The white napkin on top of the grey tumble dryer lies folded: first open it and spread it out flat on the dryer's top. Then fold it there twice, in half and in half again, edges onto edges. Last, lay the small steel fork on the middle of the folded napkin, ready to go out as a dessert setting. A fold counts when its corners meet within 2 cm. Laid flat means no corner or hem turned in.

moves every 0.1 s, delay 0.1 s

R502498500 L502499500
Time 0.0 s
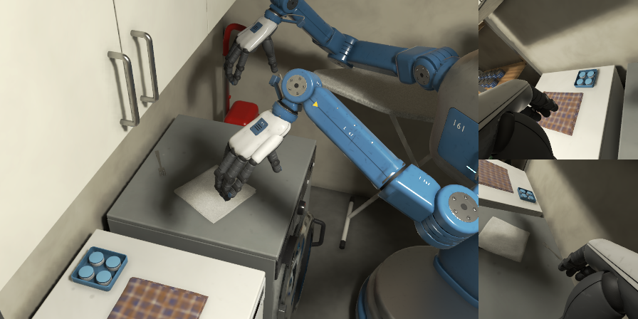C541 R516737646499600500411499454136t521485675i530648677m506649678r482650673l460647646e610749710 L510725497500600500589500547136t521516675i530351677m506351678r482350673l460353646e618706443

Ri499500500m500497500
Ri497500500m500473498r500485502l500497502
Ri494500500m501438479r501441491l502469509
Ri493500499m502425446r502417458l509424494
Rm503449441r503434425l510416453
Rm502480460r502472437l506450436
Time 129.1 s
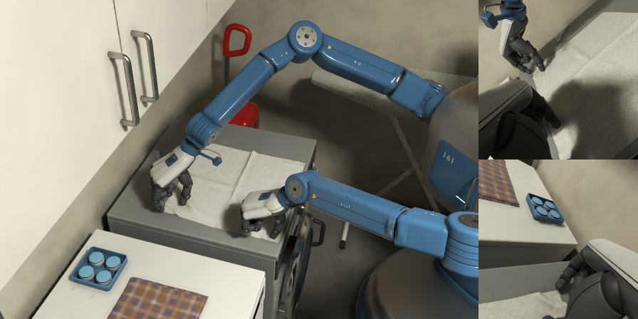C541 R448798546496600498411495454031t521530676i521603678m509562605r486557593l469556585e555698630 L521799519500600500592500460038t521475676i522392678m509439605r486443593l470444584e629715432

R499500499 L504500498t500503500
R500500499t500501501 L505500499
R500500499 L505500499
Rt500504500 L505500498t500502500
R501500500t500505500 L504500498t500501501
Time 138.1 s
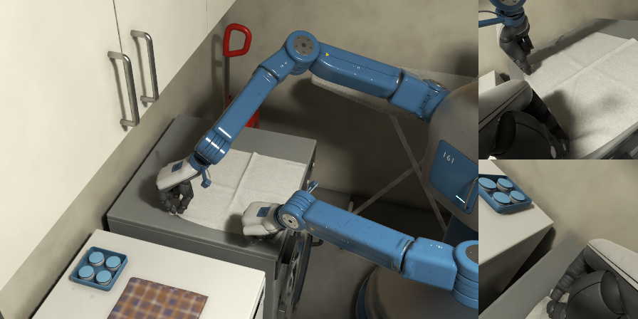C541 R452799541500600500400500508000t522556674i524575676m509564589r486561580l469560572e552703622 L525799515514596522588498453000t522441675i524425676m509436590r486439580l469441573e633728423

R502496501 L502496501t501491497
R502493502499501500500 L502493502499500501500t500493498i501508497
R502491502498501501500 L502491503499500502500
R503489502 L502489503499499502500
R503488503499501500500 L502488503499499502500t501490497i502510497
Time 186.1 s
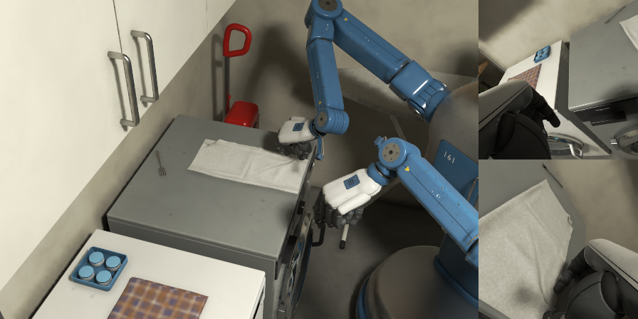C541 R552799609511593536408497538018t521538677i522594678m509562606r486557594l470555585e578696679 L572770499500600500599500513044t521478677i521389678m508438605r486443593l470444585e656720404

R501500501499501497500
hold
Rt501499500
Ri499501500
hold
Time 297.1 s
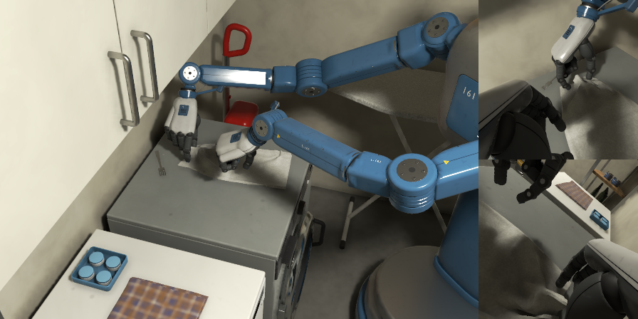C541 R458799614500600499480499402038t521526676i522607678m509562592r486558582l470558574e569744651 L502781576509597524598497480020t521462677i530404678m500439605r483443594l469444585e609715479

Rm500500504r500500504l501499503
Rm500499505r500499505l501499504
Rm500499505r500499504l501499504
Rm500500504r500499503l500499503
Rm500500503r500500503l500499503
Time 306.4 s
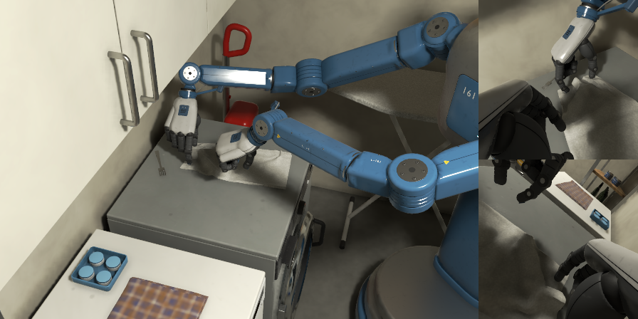C541 R458799614500600499480500402055t520514676i530618678m509562604r486558593l470555583e569744651 L502781576508597524598497480020t521462677i530404678m500439605r483443594l469444585e609715479

R499501500501506500500
R500501500501506500500
R500501500501504500500
hold
R502501500
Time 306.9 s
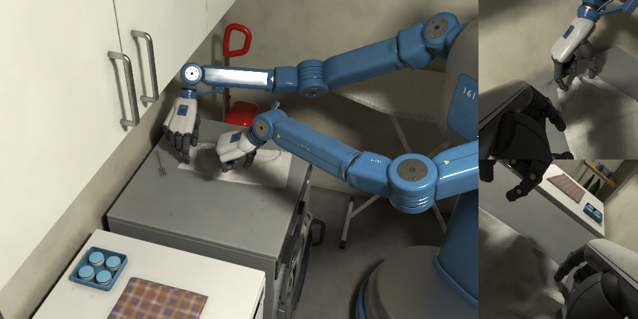C541 R457799614501600500472500404054t520514676i530618678m509562604r486558593l470555583e570745651 L502781576508597524598497480020t521462677i530404678m500439605r483443594l469444585e609715479

hold
hold
hold
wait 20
R502501500500501500500
hold
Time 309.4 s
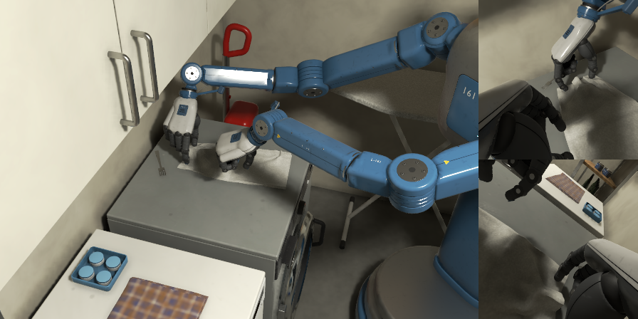C541 R457799615501600500471500404054t520515676i530618678m509562604r486558593l470555583e570745652 L502781576508597524598497480020t521462677i530404678m500439605r483443594l469444585e609715479

R502501500500500501500
hold
R502502500
Rt501500501
hold
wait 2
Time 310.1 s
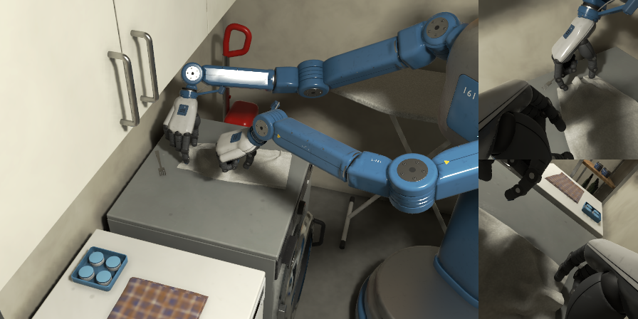C541 R457799615500600500470500404054t520515677i530618678m509562604r486558593l470555583e571745652 L502781576508597524598497480020t521462677i530404678m500439605r483443594l469444585e609715479

Rt501499500
hold
Rt502499500
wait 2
Rt502498499
hold
Rt501499500
Rt499501500
hold
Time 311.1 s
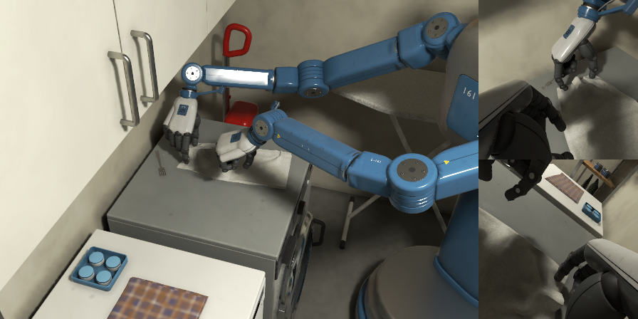C541 R457799615500600499470499404055t521514676i530618678m509562604r486558593l470555583e571745652 L502781576508597524598497480020t521462677i530404678m500439605r483443594l469444585e609715479

Rt499501500
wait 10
R502501500
hold
hold
hold
Rt497490500i500508500
hold
Ri500507500
Ri500505500
hold
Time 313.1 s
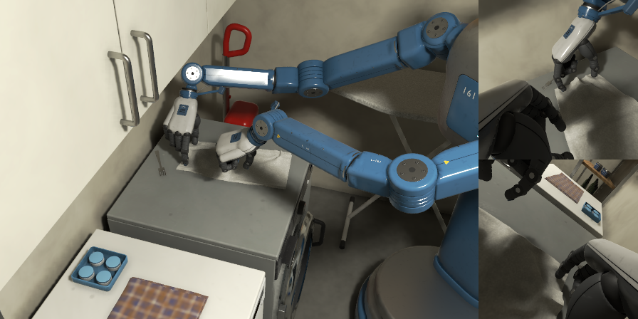C541 R456799615500600499470499404068t518505676i530626678m509562604r486558593l470555583e571745652 L502781576508597524598497480020t521462677i530404678m500439605r483443594l469444585e609715479

hold
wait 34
Rt499497502i500500501
hold
Rt499499502i499501501
Rt498491499i499502500
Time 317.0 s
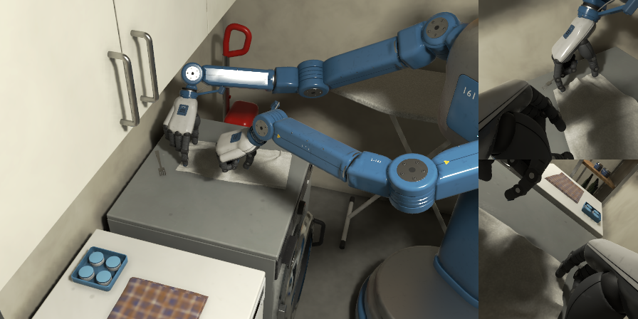C541 R457799615500600499470499404073t517501678i530629679m509562604r486558593l470555583e571745652 L502781576508597524598497480020t521462677i530404678m500439605r483443594l469444585e609715479

Rt498490498i500503500
R502502500500500500500i500503500
hold
Ri500503500
Ri500503500
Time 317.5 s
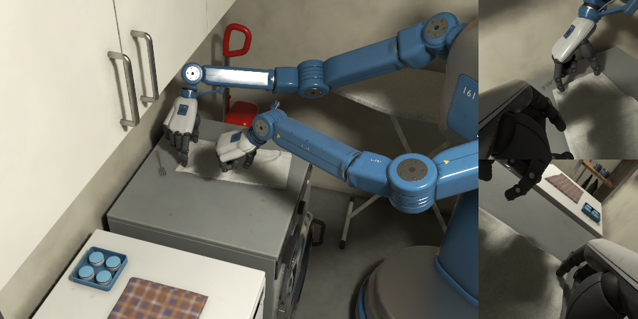C541 R456799615500600499470499404084t515492676i529632679m509562604r486558593l470555583e571745652 L502781576508597524598497480020t521462677i530404678m500439605r483443594l469444585e609715479

hold
Ri500503500
Ri500503500
Ri500504500
Ri500504499
Ri501505499
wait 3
Ri500503500
hold
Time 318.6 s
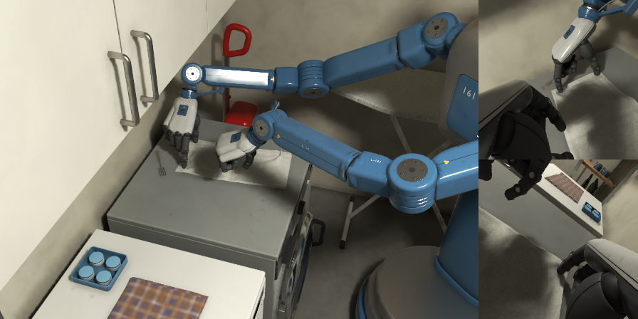C541 R456799615500600499470499405087t515492676i530639678m509562604r486558593l470555583e571746652 L502781576508597524598497480020t521462677i530404678m500439605r483443594l469444585e609715479

hold
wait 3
R502494499
R502490499
R502487499501500500500
R503487500
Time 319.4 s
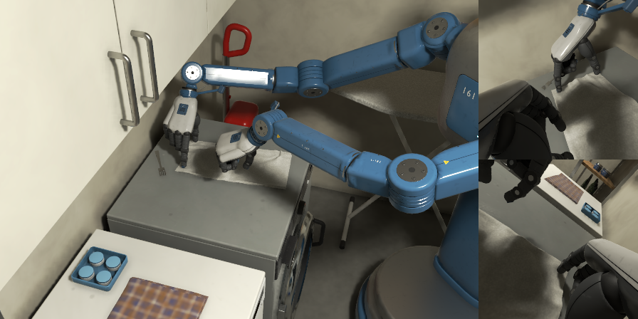C541 R457798615500600499470499404088t515492676i530641679m509562604r486558593l470555583e571745652 L502782576509597524598496480020t521462677i530404678m500439605r483443594l469444585e609715479

R502490500
hold
hold
hold
hold
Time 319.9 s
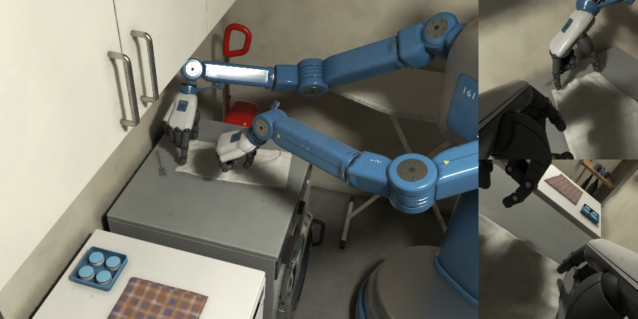C541 R457794615500600500470500404089t515492676i530641679m509562604r486558593l470555583e571744653 L502781576508597524598497480020t521462677i530404678m500439605r483443594l469444585e609715479

R506486501499504501500t506503500i491496499m500500502r500499501l500500501 Lt500499500i499497500m500499501
R511474504498508501500t506507500i491492499 L502499500i499499500
R517470507497513501500t505509500i495490499 L502500501i499499500
R523474507496518500500t501510500i499490500 L501501501i499499500
R527481507495522500500t500510500i500490500e532530513 L501501500
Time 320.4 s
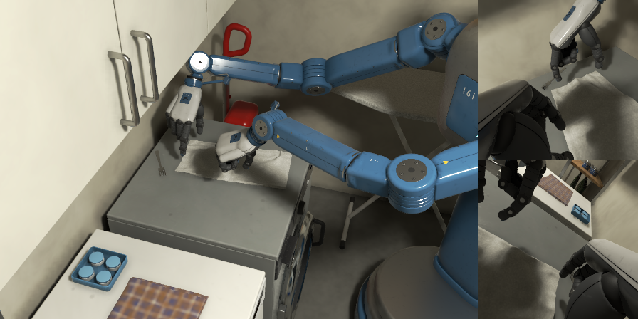C541 R459788616499600498463498407079t520497676i521634678m509562606r486557594l470555584e576748660 L502782577509597524598496480020t521462677i530402678m501439605r483443594l469444585e609715479

R529486508495525499500t500510500i500490500e536535507 L501501501
R533492508494527498500t500511500i500490500e540533509 L500502501t501495499i500500499m500499500
R535492509494529498500t500511500i500490500e542530510 L500502501t500499500i499495500
R537496508494530497500t500511500i500490500e541530504 L500501501500500501500t500501500i499499500
R536498506494531496500t500510500i500490500e538529497 L500502500i499504500
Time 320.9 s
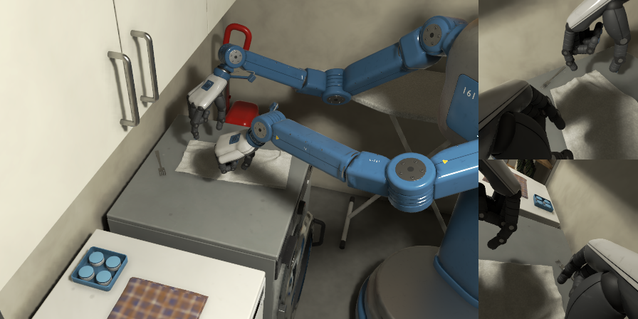C541 R474779619496599489426490434054t521514676i521618678m509562606r486557594l470555584e599765668 L501783577509597525598496480019t522459676i530401678m501438605r483443594l469444585e609716481

R535501503495530495500t500510500i500489500e534527491 L500502500i499507500
R534503502495529495500t500509500i500489500 L500502500i499506500m500500501
R531505501495526495500t500509500i500489500 L500502501t500495499i500499499m500500501
R529506501496524495500t500509500i500496500 L501501501t501485496i501509497m500499497r500499497l501500497
R525507500497521495500t501503500i500496500 L501500501t502476493i502519494m500501495r500500496l502499496
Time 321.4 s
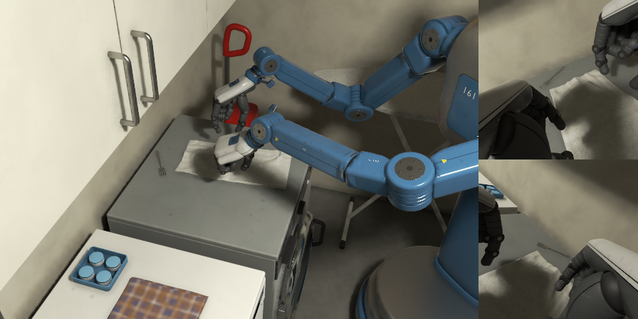C541 R492779622492598479402489486030t521530676i521600678m509562606r486557594l470555584e620781663 L500785578508597524598497479020t521461676i530401678m501439604r483443594l469444585e609717482

R521508499497517495500t501503500i500498500 L501500500t502479494i502520495m500501495r500499496
R517511498498512496500i500496499m500500499 L501501500t499515504i498486503m500500503r500500503l501501503
R512514498500508497500t500499500i499500500m499500500 Li495482505m500499505
R507511498t500501500i499500500 Li495489504
R504504499500501498500t500506499i501495499m500500499r499501499l501500499 Li497502500
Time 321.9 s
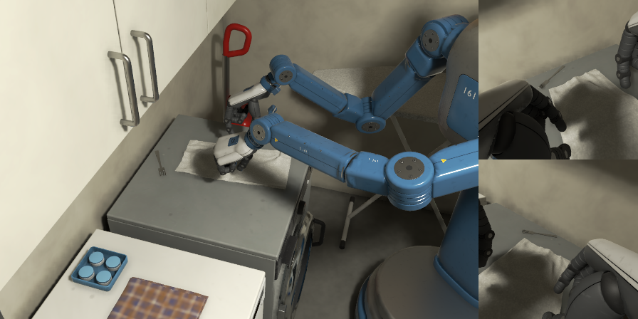C541 R503785622491596475402496520021t522536676i522595677m509561605r486557594l470555584e630788656 L500786578508597524598497480014t522455676i530401678m501439603r484443593l469445584e609717483

R502500500500500499500t499500500i500501500m500501500r499500500l501500500 Lt500499500i498500500
Rt500501500i500499500 Lt501489498i500508498m500499499r500499497l502499498
Rt500505499i500495499m500500498r500500498l500500498 Lt500501500i499499500m500499502r499500500l502500500
Rt501511498i501489498m500500495r500500496l501500496 Li498501500r500500501l501500500
Rt499498501i499502501m500500501r500500501l500500501 L502498500i498504500
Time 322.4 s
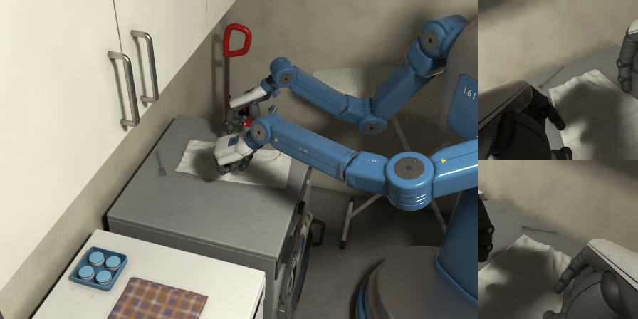C541 R504786621492597475402497520016t522540676i522593677m509562604r486557593l470556584e630789655 L500786578508597524598497480013t522455676i530401678m501439603r484443593l469444584e609717483

Lt500495499i499503499m500499501r500500499l501500499
Lt502483496i501512497m500499497r500499496l502499496
Rt500498500 Lt502475493i502521494m500501495r500500496
Lt502480493i502520494m500501495r500499496l502499496
Ri500501500 Lt499517504i497486503m500499502r499500503l501501503
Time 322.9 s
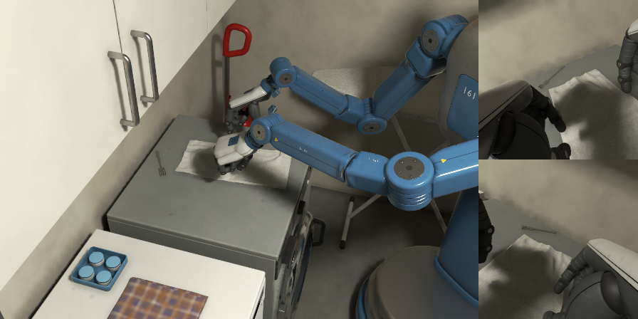C541 R504786621492597475402497520019t521538677i521595678m509562605r486557594l470555585e630789655 L500786578508597524598497480000t523444672i531411675m501439601r484443590l469444581e609717483

Lt498524507i496482505m499498506
Li496489503
Rm499500500 Li498500500m500499503r500500501
Li498505500
Lt500494498i499501499m500499501r500500499
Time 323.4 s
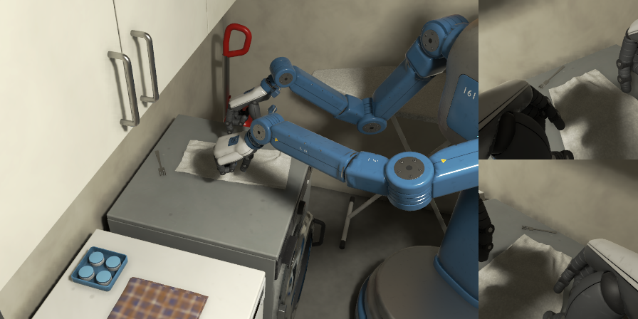C541 R504786621492597475402497520019t521538676i522595678m509562605r486557594l470555585e630789655 L500786578508597524598497480019t521460677i529401678m501439603r483443594l469445584e609717483

Lt501484496i500511497m500499498r500499496l501499497
Lt502476493i502520495m500500496r500500496l502499496
Ri501500500 Lt502480494i502519495m500501495r500499496l502499496
Lt501490496i500511497m500501495r500499496l501499496
Lt498527506i496485504m498499504r498500503l501501504
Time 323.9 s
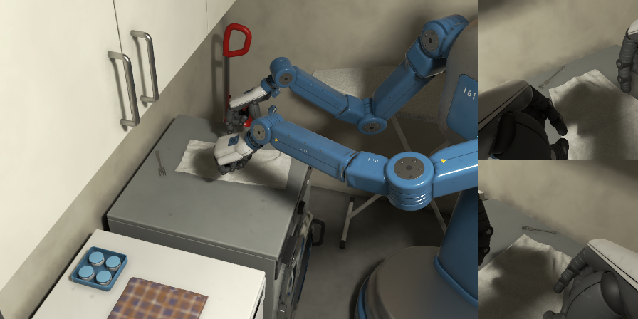C541 R504786621492597475402497520019t521538676i522595678m508562605r486557594l470555585e630789655 L500786578508597524598497480000t523438670i531419673m501440599r484443590l469444581e609717483

Lt499527507i499482505m498499505r498500503l501502504
Lt499529505i500484503r499501503l502501504
Lt499518501i499488501m500500503r500500502l502500502
Lt499514500i498488500
Lt500512500i499488500
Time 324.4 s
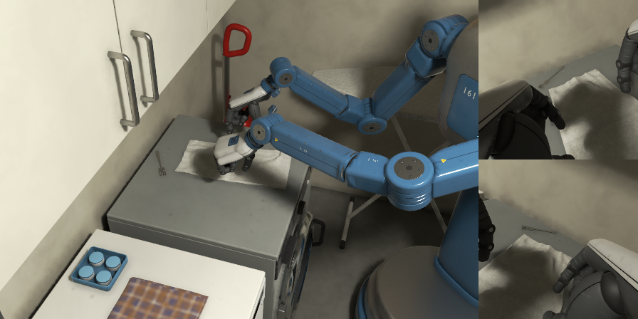C541 R504786621492597475402497520019t521538676i523595678m508562605r486557594l470555585e630789655 L500786578508597524598497480026t522467677i530400678m500439602r483443592l468445584e609717483

Lt500511500i499489500m499499501
Lt500511500i498489500m499499501
Lt500511500i496489500
Lt500511500i498491500m499499502
Lt500490500i497506500m500499502r501500500
